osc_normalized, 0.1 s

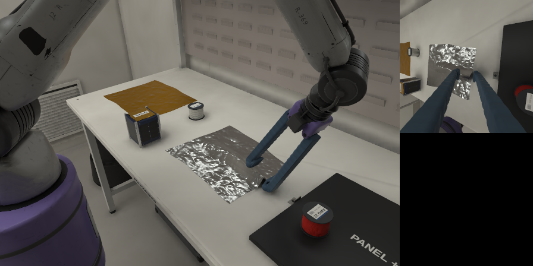R 610 -236 46, 3 48 -88, -6 -87 -48, 59. Camera 64 -709 626, 48 70 -52, 80 -60 -6

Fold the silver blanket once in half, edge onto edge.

[0.003, 0.048, -0.001, 0.000, 0.000, 0.000, 0.41]
